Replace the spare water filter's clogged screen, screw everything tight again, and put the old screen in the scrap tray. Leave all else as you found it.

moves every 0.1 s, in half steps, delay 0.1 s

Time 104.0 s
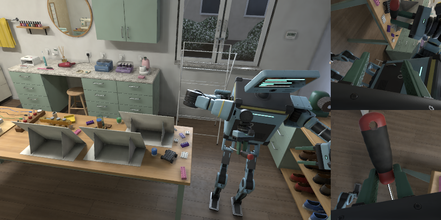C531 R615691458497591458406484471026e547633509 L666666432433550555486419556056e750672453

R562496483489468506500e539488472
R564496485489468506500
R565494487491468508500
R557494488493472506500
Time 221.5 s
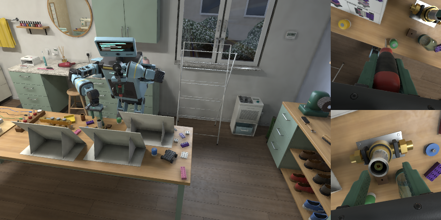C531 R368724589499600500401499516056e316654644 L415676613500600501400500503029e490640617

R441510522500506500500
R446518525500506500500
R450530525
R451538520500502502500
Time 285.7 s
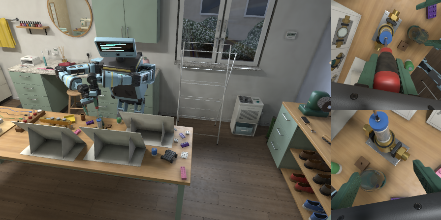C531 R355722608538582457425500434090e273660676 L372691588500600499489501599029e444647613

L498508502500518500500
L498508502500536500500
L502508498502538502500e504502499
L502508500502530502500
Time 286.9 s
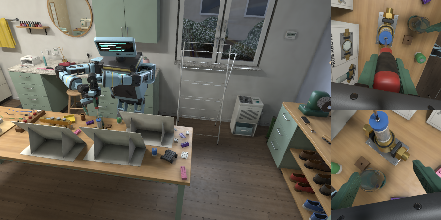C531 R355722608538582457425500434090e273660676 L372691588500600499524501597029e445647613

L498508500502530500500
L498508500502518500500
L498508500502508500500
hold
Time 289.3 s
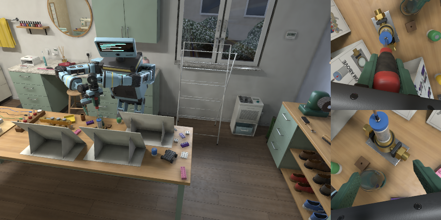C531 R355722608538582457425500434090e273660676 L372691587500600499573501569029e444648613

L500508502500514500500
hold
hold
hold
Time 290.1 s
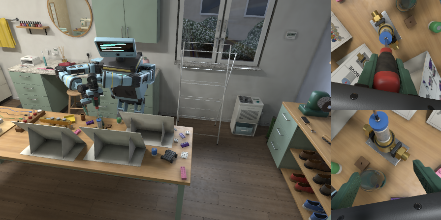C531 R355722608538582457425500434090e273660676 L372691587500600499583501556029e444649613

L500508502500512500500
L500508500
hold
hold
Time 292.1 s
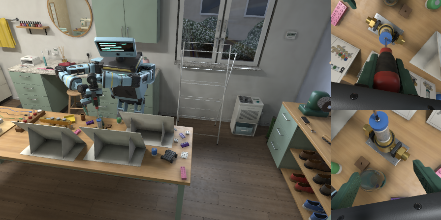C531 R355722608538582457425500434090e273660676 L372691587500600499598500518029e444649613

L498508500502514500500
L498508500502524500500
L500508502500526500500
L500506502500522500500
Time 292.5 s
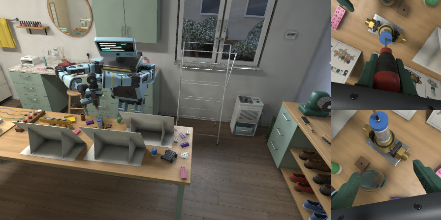C531 R355722608538582457425500434090e273660676 L372691587500600499600500508029e444650613

L500506500502514500500
L500506500502508500500
hold
hold
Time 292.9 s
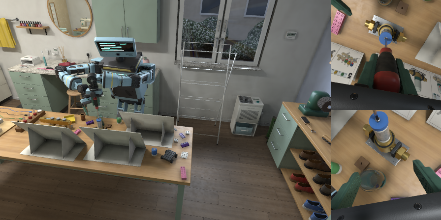C531 R355722608538582457425500434090e273660676 L372691587500600499600501501029e444650613

L500506500502514500500
L500506500502524500500
L500506502500526500500
L498506502500524498500
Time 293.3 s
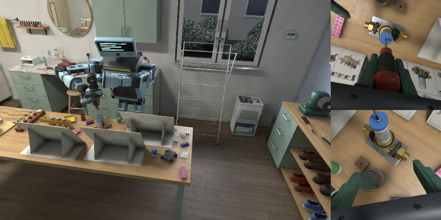C531 R355722608538582457425500434090e273660676 L372691587499600499600501491029e444650613

hold
hold
L500506500502504500500
hold
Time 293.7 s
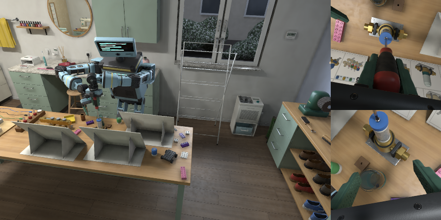C531 R355722608538582457425500434090e273660676 L372691587500600499599500484029e443650613

hold
L500506502500514500500
L500508502500522500500e502498500
L500508498502522500500
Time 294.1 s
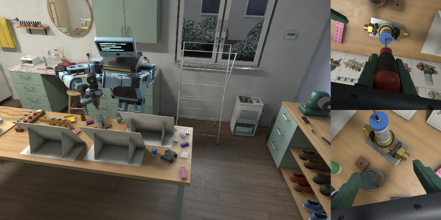C531 R355722608538582457425500434090e273660676 L372691587499600499597500477029e444650613

L500508500502518500500
L500506502500514500500
hold
hold
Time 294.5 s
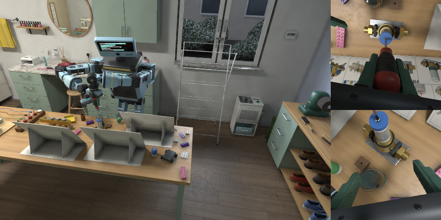C531 R355722608538582457425500434090e273660676 L372691587499600499595500470029e444650613

L498508500502512498500
L498508500502522498500
L500508500502524500500
L500508502500520500500
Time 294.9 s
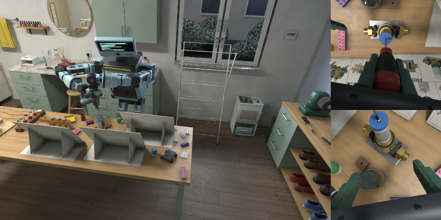C531 R355722608538582457425500434090e273660676 L372691587500600499592500461029e443650613

L500508502500514500500
hold
hold
L500508500502516500500
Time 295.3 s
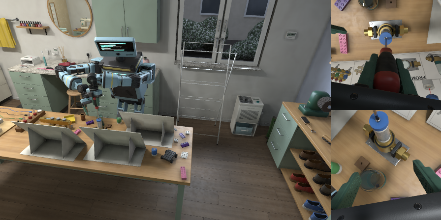C531 R355722608538582457425500434090e273660676 L372691587499600499591500458029e444650613

L500508500502526500500
L498508500502528498500
L498508502500526498500
hold
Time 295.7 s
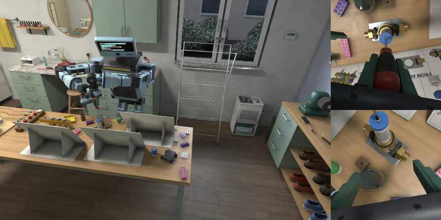C531 R355722608538582457425500434090e273660676 L372691587500600499583500444029e443650613

hold
L500508500502506500500
hold
hold
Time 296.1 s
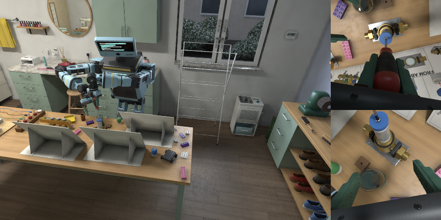C531 R355722608538582457425500434090e273660676 L372691587500600499582500443029e443650613

L500506502500500500500
L500502502500494500500
L500498500502494500500
L502492498
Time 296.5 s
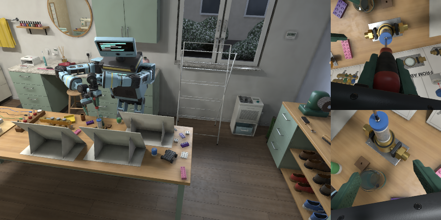C531 R355722608538582457425500434090e273660676 L372691587500600499584500445029e443651613

L502480500
L500476500
L498484500
L500494500
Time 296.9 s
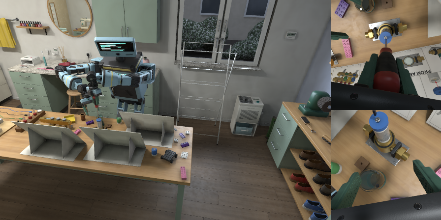C531 R355722608538582457425500434090e273660676 L372687587500600500584500445029e443649614

hold
hold
Re496510499 L509488504500492500500e507504494
L518476509500484500500
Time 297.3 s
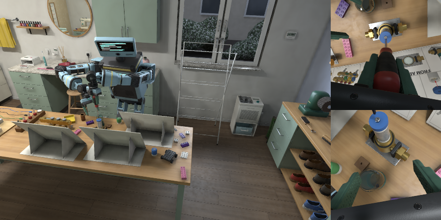C531 R355722608538582457425500434090e273660676 L372687587500600500584500446029e443649614

L529472514500478500500
L538464515500474500500e543470499
L540480516502470500500e543468499
L539482521500468500500
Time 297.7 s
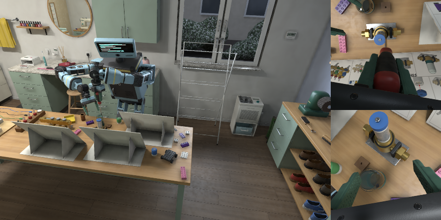C531 R355722608538582457425500434090e272661676 L379680590500600499592500461029e449646612

L537490523500468498500
L541492520502468500500
L543494520502466500500
L543494522500466500500e547492501
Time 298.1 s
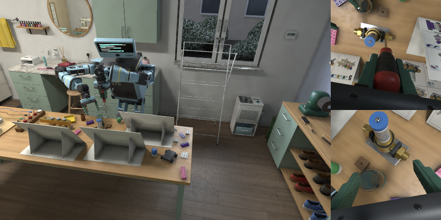C531 R354722608538582457425500434090e272661676 L387679595500600500599500485029e459643612

R503504504505502505500 L543492522500468500500
R506506509510502508503 L543494520502468500500
R510510510515504513500 L543492520502466500500
R513514514520504516495 L543494520500466500500
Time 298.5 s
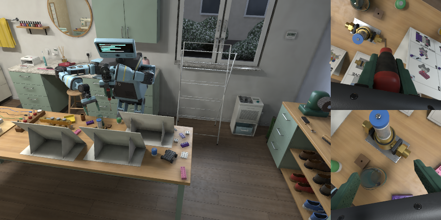C531 R355723609534585461424500435093e274660674 L397677599500600500600500510029e469642612

R515516515522506518500 L543494520500468500500e545488509
R513516516524506518500 L543494522500468500500
R514514518524506518500 L541492522500468500500
R514516520524506519500 L541494520502468500500
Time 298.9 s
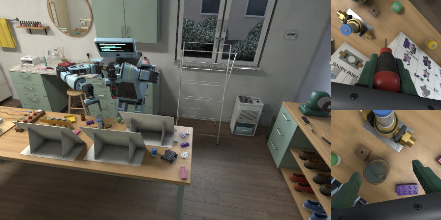C531 R358726612521594475422501438088e281657666 L406676604500600499594501534029e479640614

R514510518522506520500 L542492518502468500500
R514510518522504518500 L543492522500468500500
R513510516520504516503 L537494519500472498500
R511508514517504513500 L530494518500476498500
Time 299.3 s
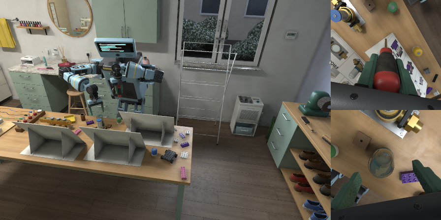C531 R362729617506600492419500442091e292654656 L416674608500600499582500557029e490639617

R508506511514504509494 L527496511502480500500
R506506507510502508500 L518496509500486500500
L511498504500494500500
hold
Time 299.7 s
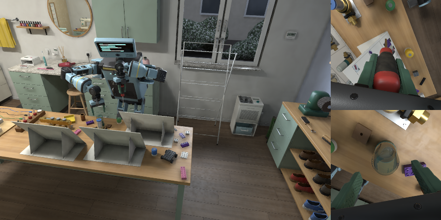C531 R363730618500600499418500443085e297654653 L420674610500600499575500566029e493639618

R500500500
hold
hold
hold
R500514500500500500503
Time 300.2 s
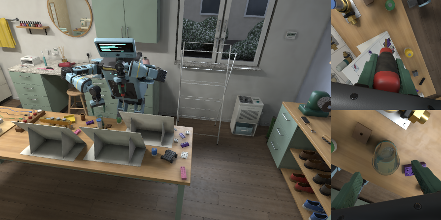C531 R363730618500600499418500443085e297654652 L420673610500600500575500566029e494639619

R500530500502502500495
R500542500502502500495
R500546498500500500497
R502552498e509522492
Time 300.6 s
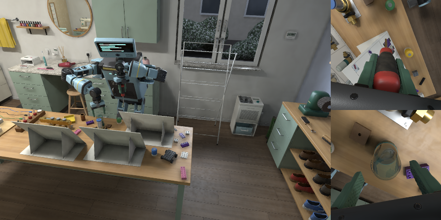C531 R363737618500600500417500444082e298659651 L420673610500600500575500566029e494639619

R502556500 Le501492504
R502548498
R500542500500500500497
R500532498
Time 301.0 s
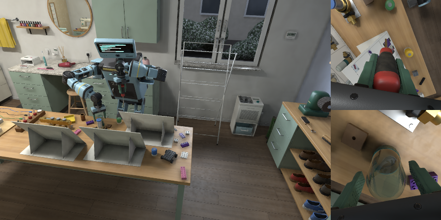C531 R363748618500600500417500444074e300665650 L420673610500600500576500565029e494638619

R500524500
R500512500
R500504500
hold
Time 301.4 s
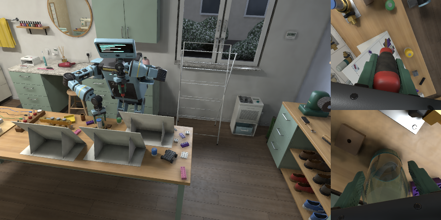C531 R363752618500600500418500443074e300667649 L420673610500600500576500566029e494638619

hold
R500500500500500500490
hold
R500500498
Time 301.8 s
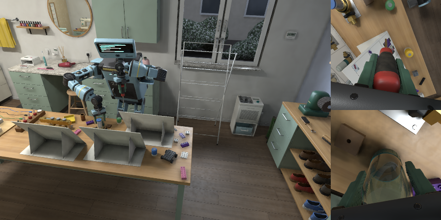C531 R363752618500600500418500443064e300667649 L420673610500600500576500566029e494638619

hold
hold
R500500500500500500460
R500500500500500500460
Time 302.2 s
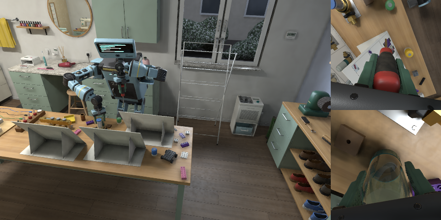C531 R363752617500600500418500443058e300667649 L420673610500600500576500566029e494638619

R500500500500500500490
R500500500500500500490
R500500500500500500490
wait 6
R500486500
R500470500
R500454500
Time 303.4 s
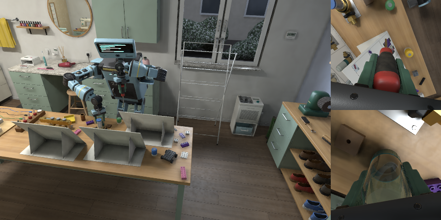C531 R363750617500600500418500443057e300665650 L420674610500600500576500566029e494638619

R500446500e495464505
R502440500
R502436500
R500436500
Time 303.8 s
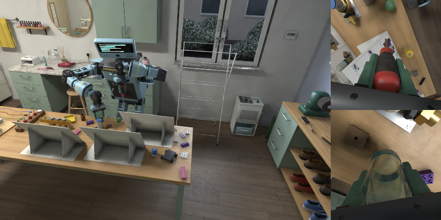C531 R364738617500600500418500443057e298658651 L420673610500600500576500566029e494638619

R500436498
R499440496
R500440492500502500500
R504440481e509468502
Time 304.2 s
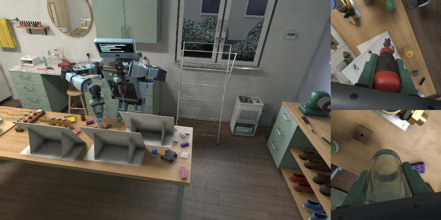C531 R363727617500600500418500443057e297653652 L420673610500600500576500566029e494638619

R508444472
R509446465500502500500
R509454465
R512464457
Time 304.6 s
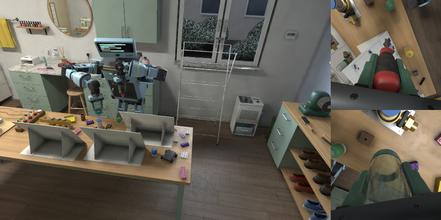C531 R365713611500600500417500445057e301646652 L420674610500600500576500566029e494638619

R516478450500502500500
R517490443
R519494441498502500500
R519496441
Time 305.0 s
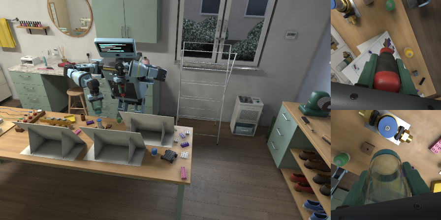C531 R368709600500600501416501446057e310647647 L420673610500600500576500566029e494638619

R517498443e549504480
R513506454
R508512468
R503518485500502500500
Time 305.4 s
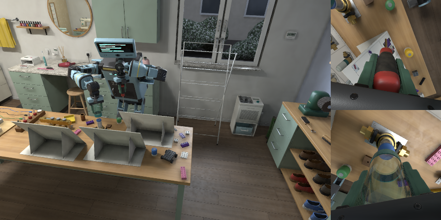C531 R372709589500600500416500446057e318649644 L420674610500600500576500566029e494638619

R501520496
hold
hold
hold
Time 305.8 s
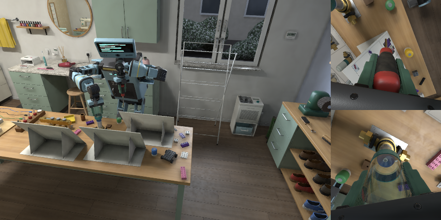C531 R372713588500600500415500447057e319650643 L420673610500600500576500566029e494638619

R500500500
hold
R500506500
R502512500
R502522502
R502528502
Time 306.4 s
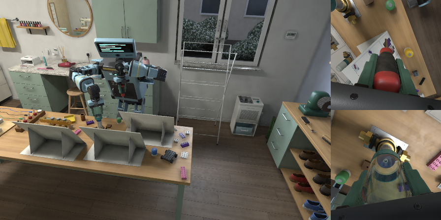C531 R372714588500600500415500447057e319651643 L420673610500600500576500566029e494638619

R500538502
R500546500
R502548498
R502546498
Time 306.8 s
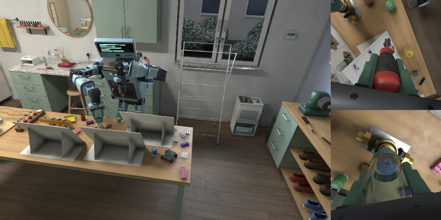C531 R372723588500600500415500447057e319657642 L420673610500600500576500566029e494638619

R500540500
R498532502
R498524500
R500518498
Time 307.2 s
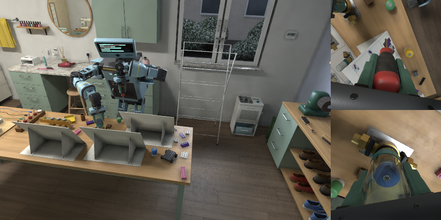C531 R372731588500600500415500447057e319660642 L420673610500600500576500566029e494638619

hold
R500502500
hold
hold
R498500502
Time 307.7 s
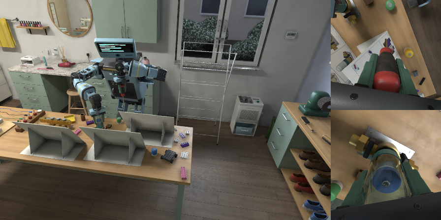C531 R372733587500600500415500447057e320662641 L420673610500600500576500566029e494638619

R498502502
R500506502
R500508502
R500510500
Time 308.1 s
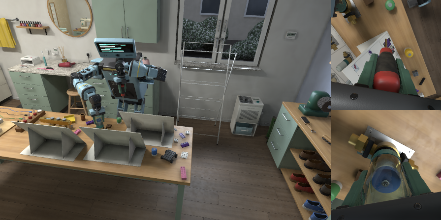C531 R372734588500600500415500447057e319662642 L420673610500600500576500566029e494638619

R500508500
R500508500
R500508502
R498506502
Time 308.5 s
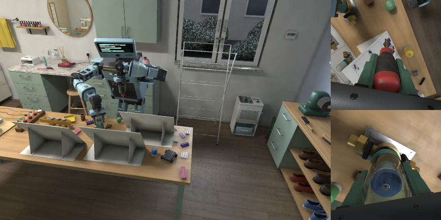C531 R372735587500600500415500447057e319663641 L420673610500600500576500566029e494638619

R498508502
hold
hold
R498508502500510500500
R499506504500522500500e500494500
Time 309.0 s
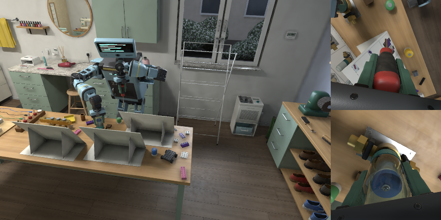C531 R372735587500600499414500449057e319663641 L420674610500600500576500566029e494638619

R499506504500536500500
R498506502502552500500
R498506502502576500500
R498506502502596500500
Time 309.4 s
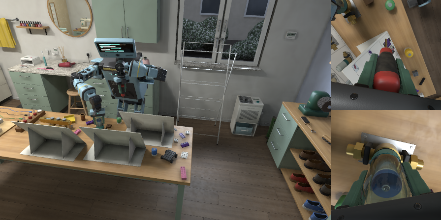C531 R372735587500600499403500477057e320662641 L420674610500600500576500566029e494638619

R498506502502608500500
R501506504502610500500e504490499
R501506504502610500500
R501506504502608500500
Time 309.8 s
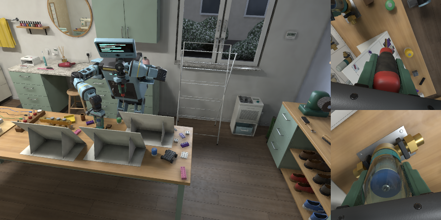C531 R372736587500600499420500560057e320660641 L420674610500600500576500566029e494638619

R501506504502608498500
R501506504502608498500
R501506504502610498500e504488501
R501506504500608500500
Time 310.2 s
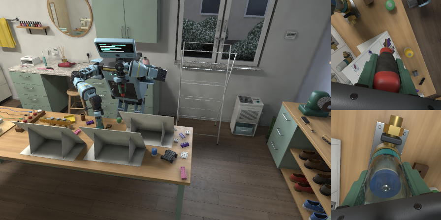C531 R372736587500600500487500599057e321658641 L420673610500600500575500566029e494638619

R501506504500608500500
R500506502500610500500
R500506502500608500500
R500506502500608500500e508486498
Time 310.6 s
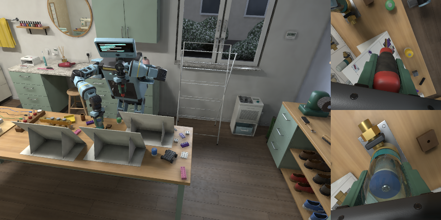C531 R372736588500600500554500584057e322656641 L420674610500600500576500566029e494638619

R500506502500610500500
R500506502500610500500
R500506502500608500500
R500506502500608500500
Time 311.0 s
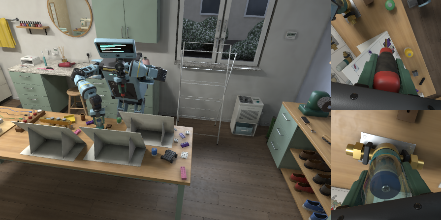C531 R372736588500600500599500511057e324652641 L420673610500600500575500566029e494638619

R500506502502608500500e513484502
R500506502502608498500
R500506502500610498500
R500506502500610498500
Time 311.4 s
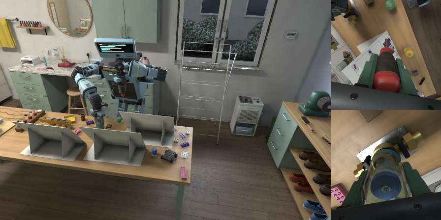C531 R372736588500600500583500445057e326650641 L420673610500600500576500566029e494638619

R500506502500610498500
R500506502500610498500
R500504502500608498500
R500504502500606498500
